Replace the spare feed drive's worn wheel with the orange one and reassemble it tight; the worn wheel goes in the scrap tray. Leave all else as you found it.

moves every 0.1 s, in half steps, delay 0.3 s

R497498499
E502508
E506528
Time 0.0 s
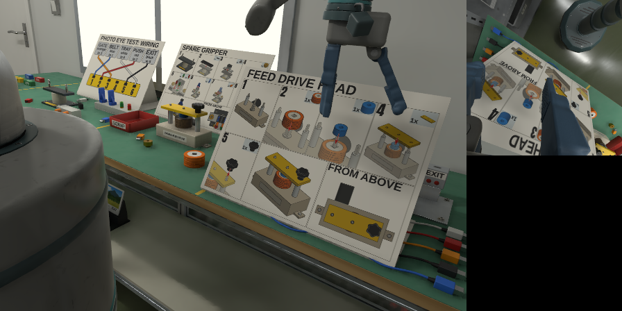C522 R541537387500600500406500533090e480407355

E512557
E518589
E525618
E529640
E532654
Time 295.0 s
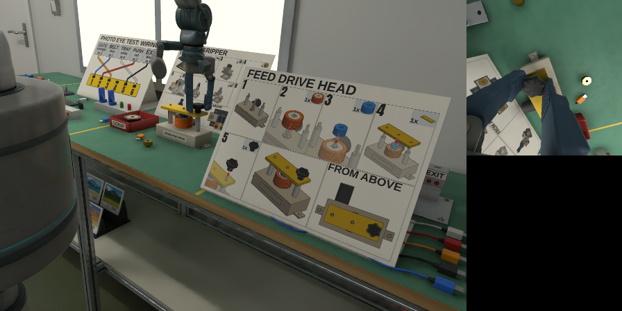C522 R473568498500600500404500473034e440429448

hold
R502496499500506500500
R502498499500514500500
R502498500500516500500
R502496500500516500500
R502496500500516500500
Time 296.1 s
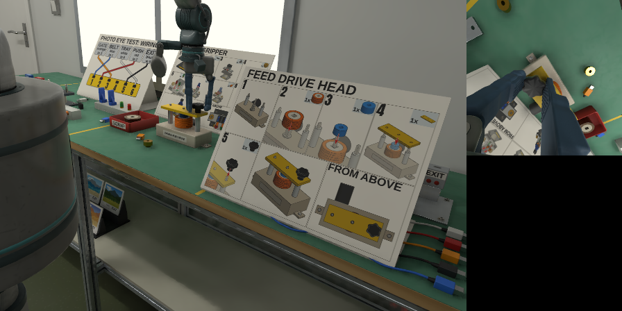C522 R473568499500600500400500494034e440429449

R502496500500516500500
R502498500500516500500
R504498500500516500500
R504498500500516500500
R504498501500516500500
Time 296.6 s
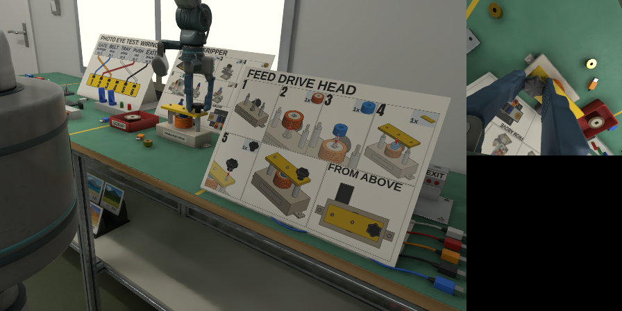C522 R473568500500600500400500509034e440430449

R504496501500516500500
R504496501500514500500
R504496499500514500500
R504496499500516500500
R504496499500516500500
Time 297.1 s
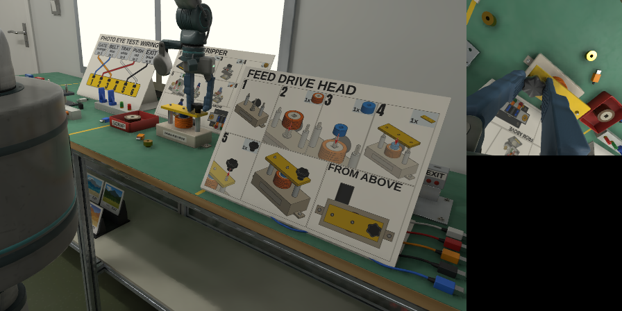C522 R473568501500600500403500523034e440430449

R504496499500516500500
R504496499500516500500
R504498499500516500500
R504498498500516500500
R504498498500516500500
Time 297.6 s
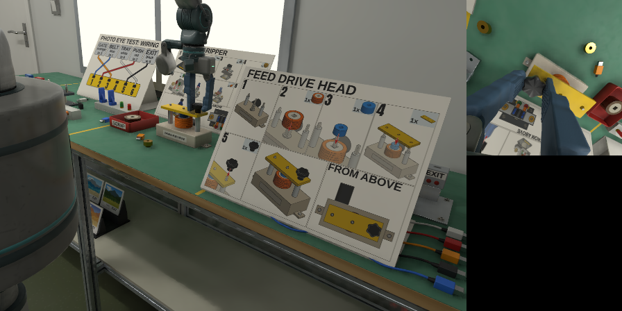C522 R473568501500600500407500537034e440430449

R504496498500516500500
R504496498500516500500
R503496498500516500500
R503496498500516500500
R503496498500516500500
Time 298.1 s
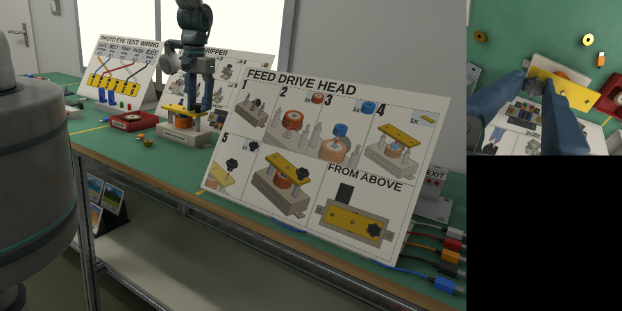C522 R473568502500600500413500549034e440431450

R503496498502516499500
R505498496502516499500
R505496496500516500500
R505496496500516500500
R506496498500516500500
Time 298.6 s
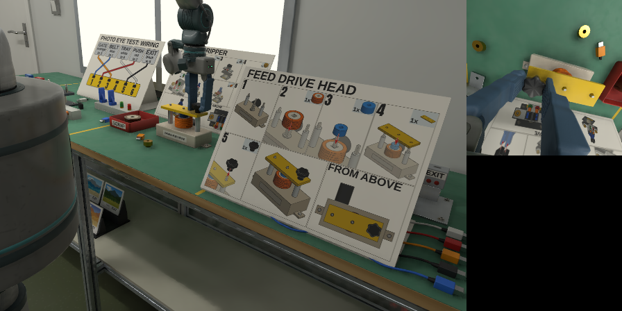C522 R474568502500600500422500562034e440431450

R506496497500516500500
R506496497500514500500
R506494497500514500500
R506494497500516500500
R505496497500516500500
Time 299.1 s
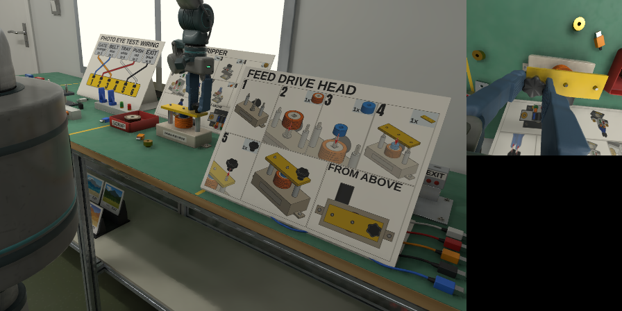C522 R474568503500600500431500573034e440431450

R507496498500516500500
R507496498500516500500
R507496498500516500500
R505496496500516500500
R505496496500516500500
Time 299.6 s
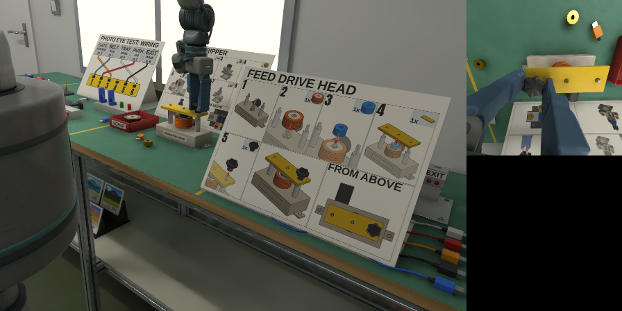C522 R475568503500600500442500582034e441432450

R505496496500516500500
R506496497500516500500
R506496497500516500500
R504496495500516500500
R504494495500516500500
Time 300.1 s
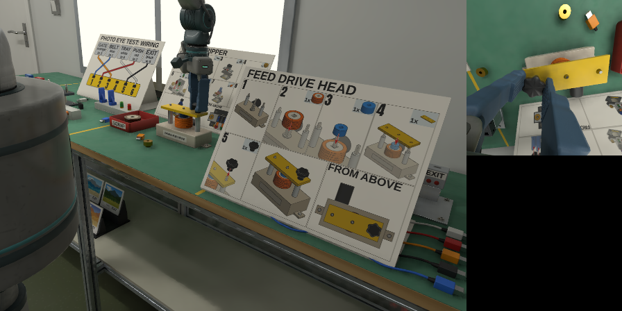C522 R475568503500600500455500589034e441432450

R504494495500516500500
R504494495500516500500
R504494495500516500500
R506496496500516500500
R506496495500516500500
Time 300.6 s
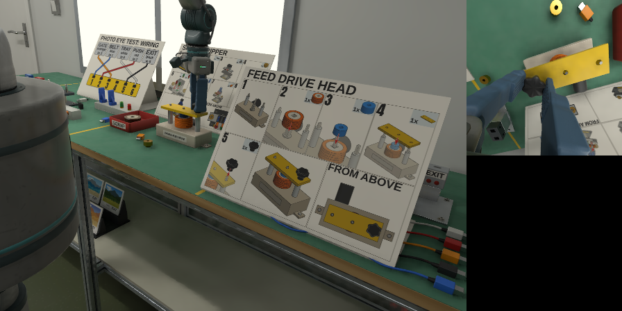C522 R476568504500600500468500595034e441432450

R505496495500516500500
R505496495500518500500
R505496495500518500500
R505496495500514500500
R505496495500510500500
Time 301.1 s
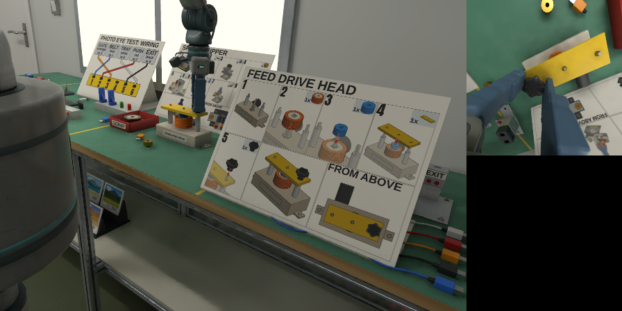C522 R476568504500600500481500598034e441432450

R505496495500508500500
hold
R505496494500506500500
R500498498500500500500
hold
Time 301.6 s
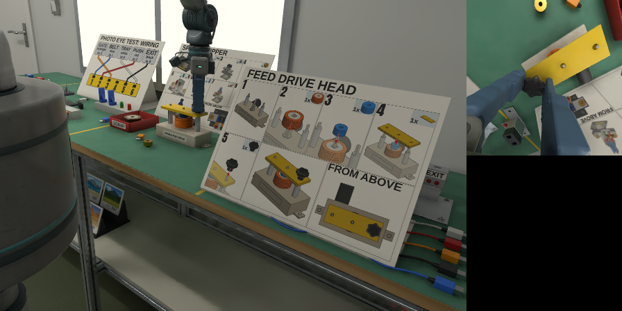C522 R477568504500600500490500600034e442433450

hold
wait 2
R500496496500498500490
hold
R500496496500500500500
R500496498500502500500
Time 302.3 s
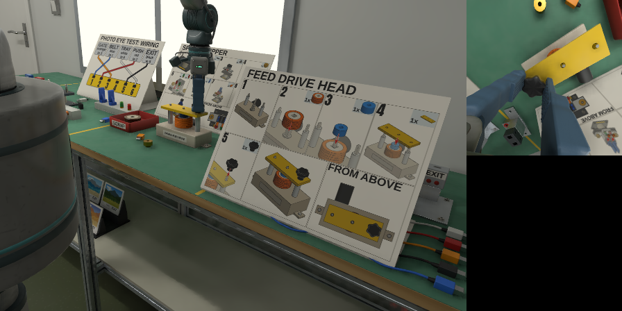C522 R477568504500600500491500600034e442433450

hold
R498496498500504500500
R500496498
R500496498500506500500
hold
R500496498500506500500
hold
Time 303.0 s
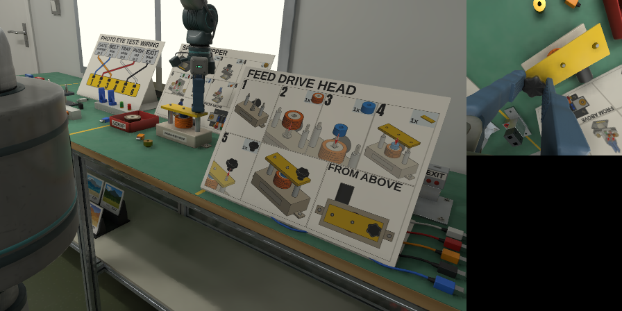C522 R477568504500600500491500600034e442433450

hold
hold
hold
hold
hold
hold
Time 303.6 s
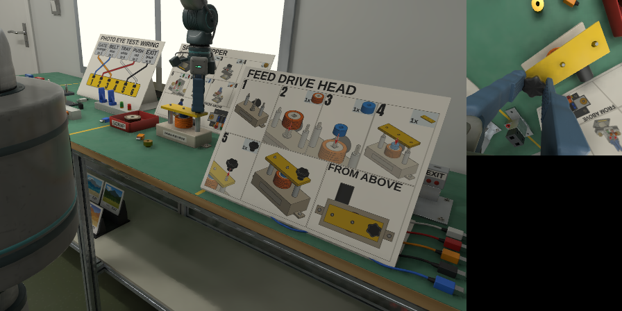C522 R477568504500600500494500600034e442433450

R500496500
hold
hold
R500496500500502500500
R500496500500504500500
hold
R500496500500506500500
hold
R500496500500506500500
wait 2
R500496500500504500500
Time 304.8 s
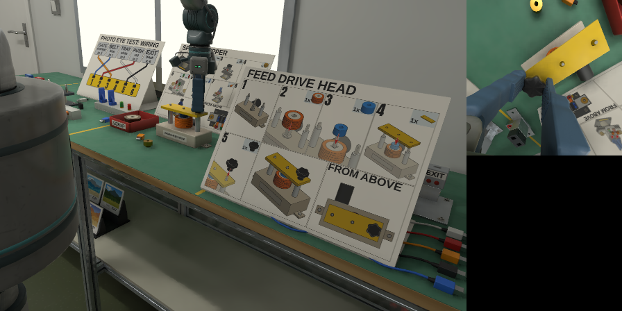C522 R477568504500600500496500600034e442433451

R500496498500506500500
hold
R500494498500506500500
R500496498500506500500
R500496496500506500500
hold
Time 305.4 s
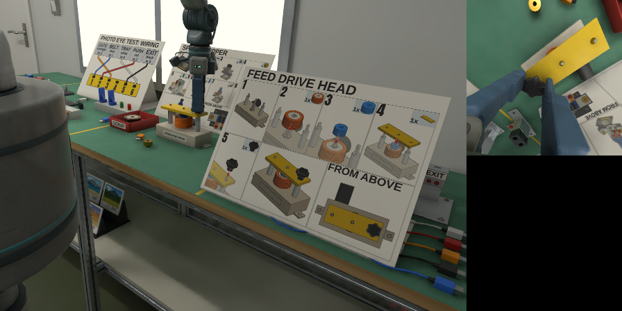C522 R477568504500600500498500600034e442433450

hold
R500496498500506500500
hold
R500496498500506500500
R502496498500506500500
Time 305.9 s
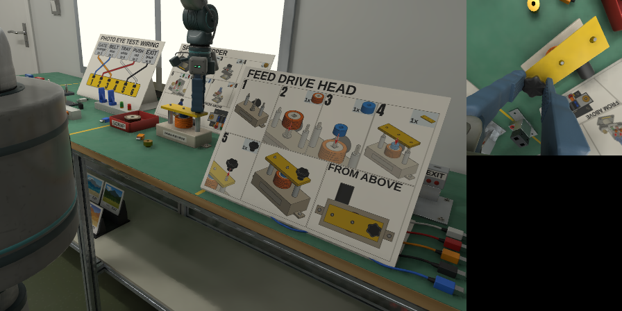C522 R477568504500600500500500600034e442433450

R502496498500508502500
hold
hold
R502496498500506500500
hold
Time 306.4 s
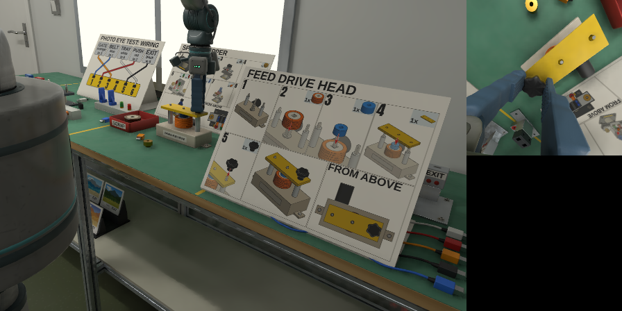C522 R477568504500600500503500600034e442433450

R502494498500506500500
R502494498500508500500
hold
R502494500502506500500
hold
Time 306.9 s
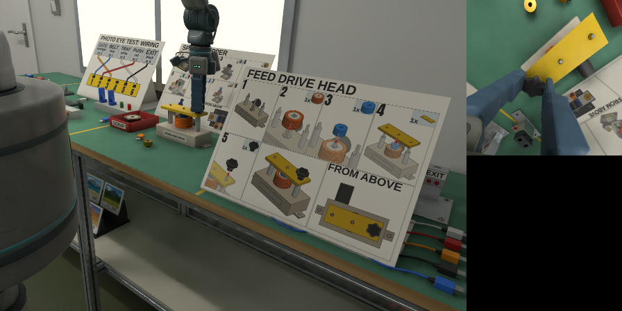C522 R477568504500600500506500600034e442433450

hold
R500494498500506500500
R500494498500508500500
R500494498500508500500
R500494498500508500500
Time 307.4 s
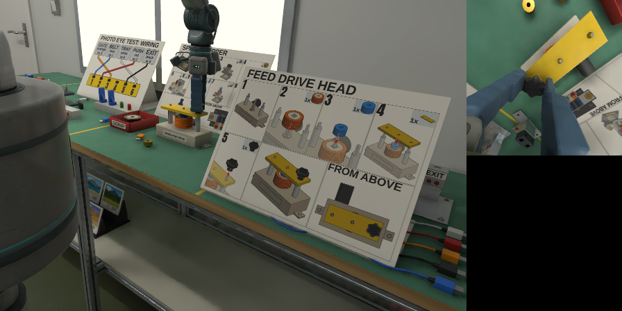C522 R478568504500600500508500600034e442433450

R502494498500510500500
hold
R502494498502508500500
hold
hold
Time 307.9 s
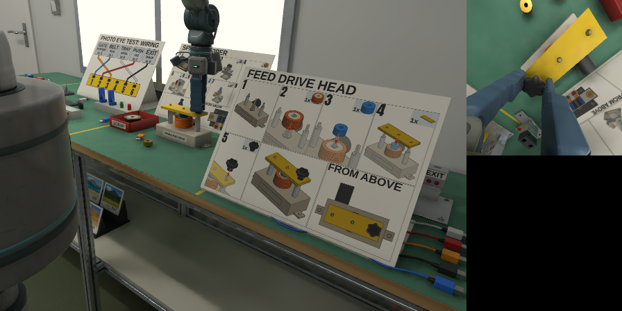C522 R478568504500600500511500599034e442433450

R500494498500506500500
hold
R500494498500506500500
R500494498500508500500
hold
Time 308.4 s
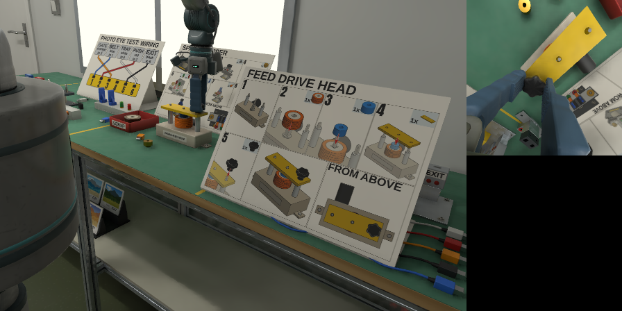C522 R478568504500600500514500599034e442433450

R500494498502506500500
R500494498502506500500
hold
R500494498500506502500
hold
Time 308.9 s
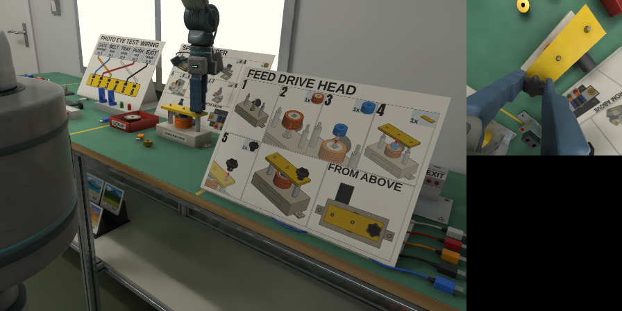C522 R478568504500600500516500599034e442433450

R500496498500506500500
R499494496502508500500
R499494496502508500500
R499496496500508500500
R499496496500510500500
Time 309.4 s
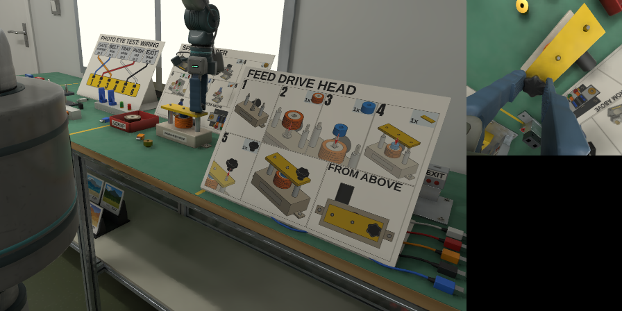C522 R478568504500600500518500598034e442433450

hold
hold
R500496498502506502500
hold
hold
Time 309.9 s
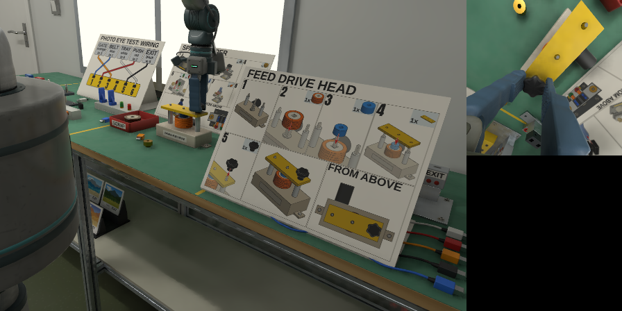C522 R478568504501600500522500598034e442433450

R500496498500506500500
hold
R499496496502508500500
R500496498502508500500
R500496498500508502500
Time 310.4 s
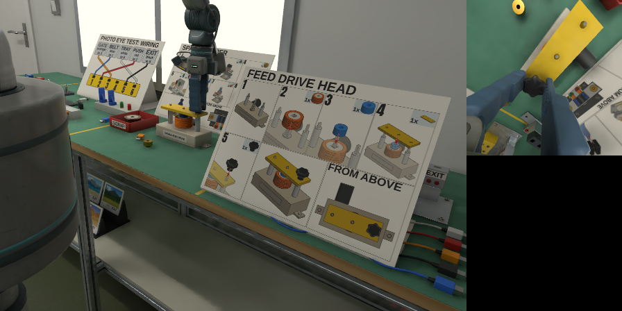C522 R478568504500600500524500597034e442433450

R499496498501508502500
R499496498502508499500
hold
hold
R499496498500504500514
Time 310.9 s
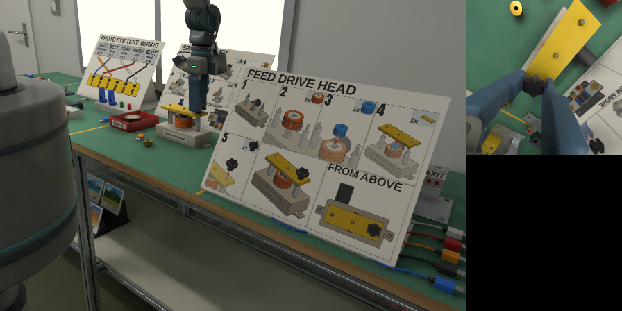C522 R479568504500600500527500596034e442433450

hold
R499496498502502501509
R499498496
hold
hold
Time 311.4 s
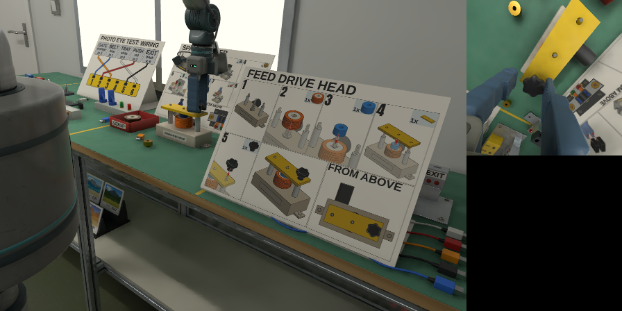C522 R479568504500600500529500596048e442433450

R499498496498500501507
R499498498
R501496502499500498511
R501496504
R502494506502500499505
R502488506
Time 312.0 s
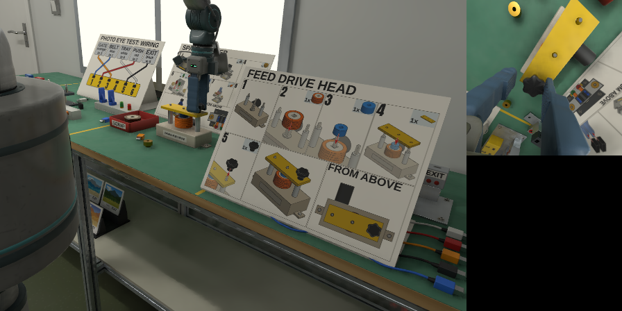C522 R479568504499600500530500596050e443433450

R499476504500500500505
R496464501
R497456499500500500505
R499452498
R499454498
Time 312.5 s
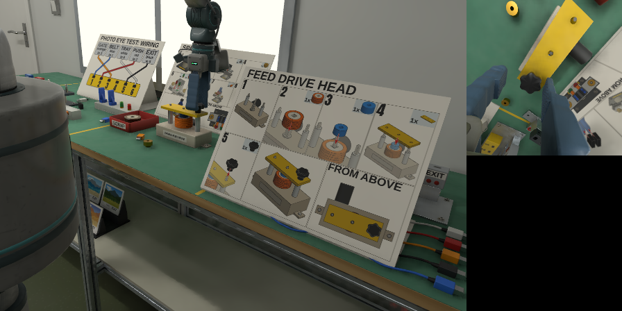C522 R479567505500600500530500595064e442432450

R499470498
hold
hold
hold
hold
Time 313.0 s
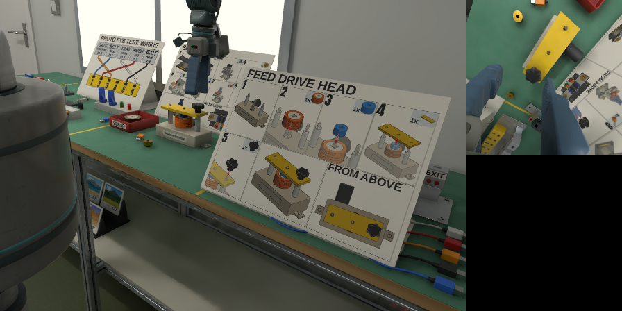C522 R479555505500600500530500596070e439426446

R492492494500494500500
R482486489500486500505
R473480485500476500500
R467478484500468500507
R464478483500466500500
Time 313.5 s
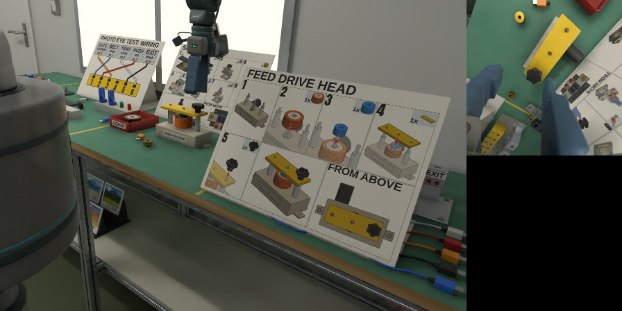C522 R479555505500600500528500596070e439426446

R465476482500466500503
R467474480500468500500
R468474478500468500500
R471480478500466502500
R476488481498466502500
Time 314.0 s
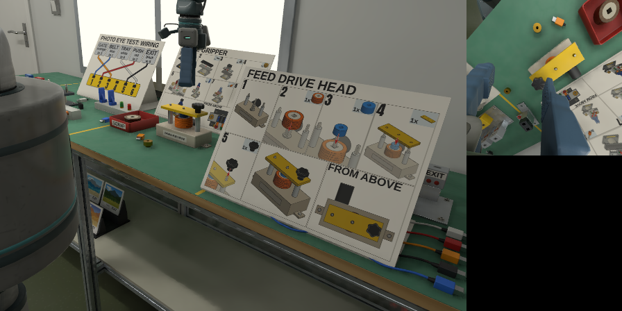C522 R469549501500600500497500600080e434419442

R479492482498466500500
R478492482500468500503
R477492480500468500500
R480492479499466502500
R480490482499466502500
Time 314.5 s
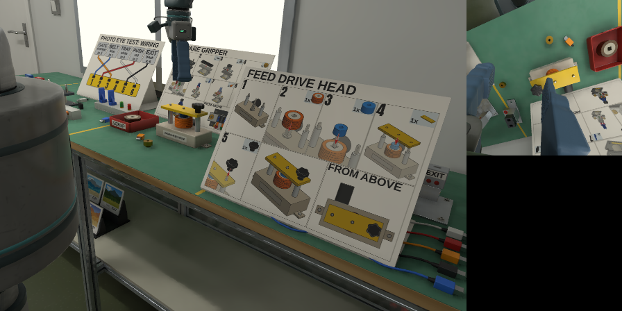C522 R463546496501600500466500594080e429414438

R478492481500468500500
R477492481500468500500
R478492479500466500500
R478492479500466500503
R478492479500468500500
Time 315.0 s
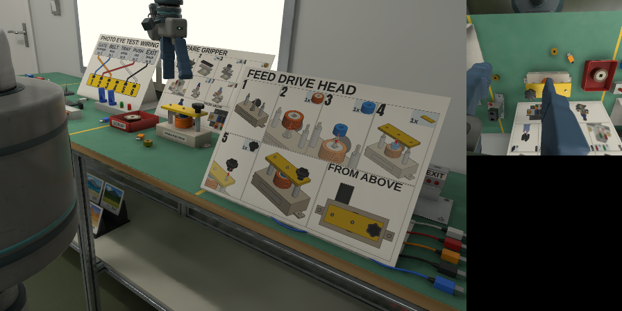C522 R458544492500600500441500581083e426410435

R478492479499468501500
R481494480498468501500
R482492481500466500500
R480492480500466500500
R480492479500468500500
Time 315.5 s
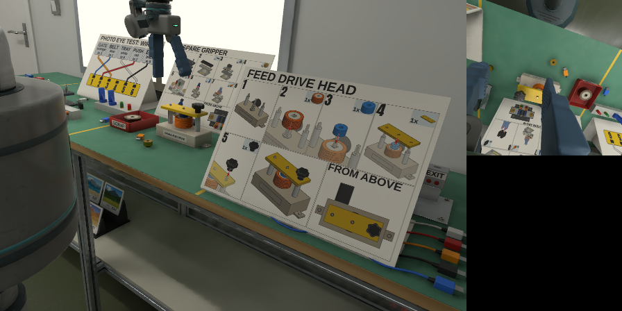C522 R452543487500600500419500559086e422406431

R481494478500468500500
R481494479500466500500
R479492481501466502503
R479492481500468502500
R478494478500468500504
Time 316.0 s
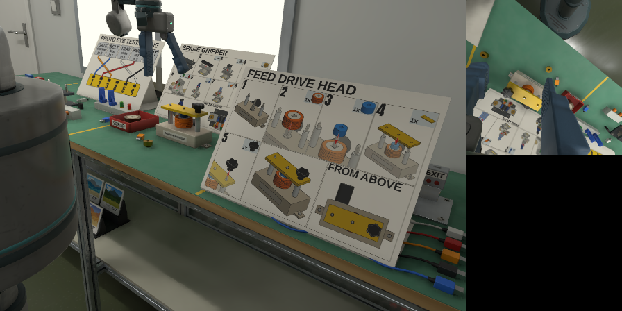C522 R447541482500600500405500531086e419403427

R477494481500466500500
R479494483498468500500
R484494486500474500500
R489496489500482500500
R495496493500490500500
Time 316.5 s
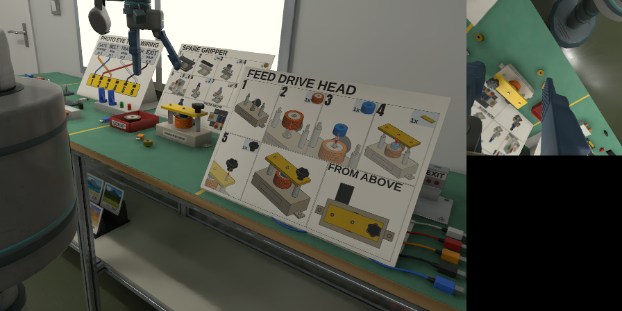C522 R441540476500600500400500496090e416401423

hold
hold
hold
hold
R501500496
hold
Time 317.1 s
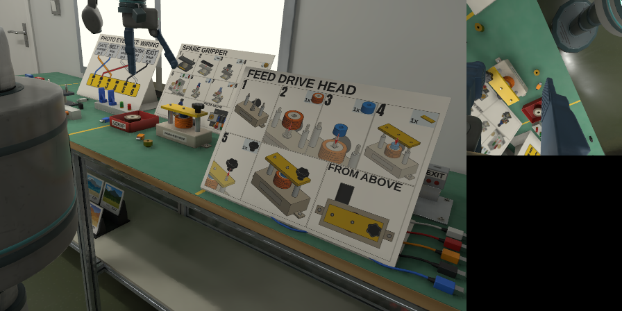C522 R439540475500600500401500484090e414400422

hold
hold
hold
hold
hold
hold
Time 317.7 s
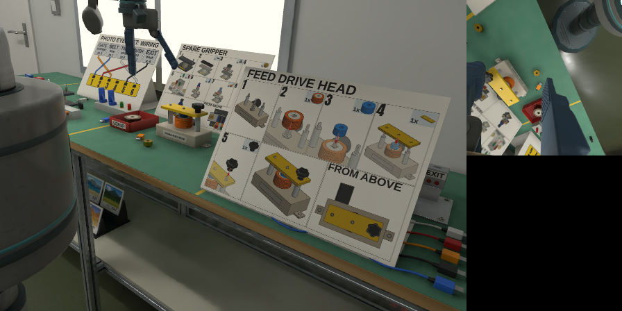C522 R439540475500600500401500484090e414400422

hold
hold
hold
hold
hold
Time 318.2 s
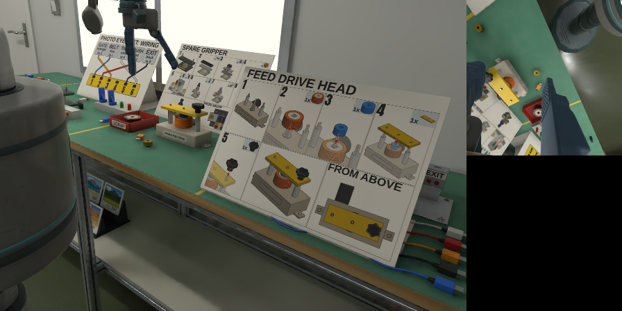C522 R439540475500600500401500484090e414400422

done
